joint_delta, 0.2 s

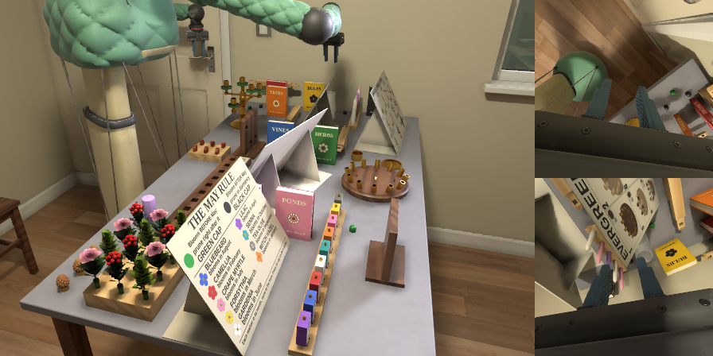R joints 54 62 -61 104 -111 79 22, 778 -418 340, 20 6 -98, -27 96 0, 36. L joints 41 64 -62 132 63 -90 -54, 525 281 292, 0 0 -100, 89 -45 1, 36. Torso joints 939. Base. Camera -764 -1639 750, 60 64 -47, 73 -68 0

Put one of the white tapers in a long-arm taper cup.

R496491503417518456375500
